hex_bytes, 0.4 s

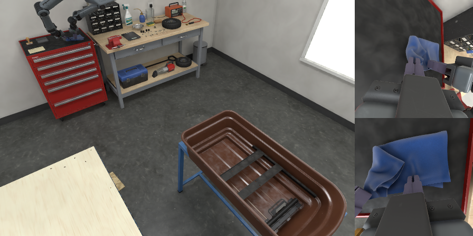R -1132 1054 2471, -20 96 22, 75 0 66, 4. L -1217 1024 2400, 3 63 77, 76 -52 39, 4. Base. Camera 2049, 0 68 74, 100 0 0

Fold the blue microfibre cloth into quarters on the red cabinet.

8027FA7FE800800800FFF7FF7EE7F98337FE836FFF800800800
